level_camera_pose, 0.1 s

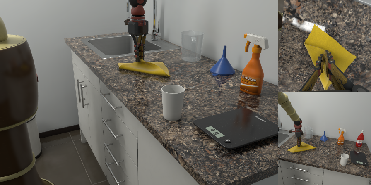R -6 396 1333, 0 100 0, 73 0 69, 4. Camera 448, 0 40 92, 100 1 0
R498599583500600500573500569004

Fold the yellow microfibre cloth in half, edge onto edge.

R496597589500600500563500578000
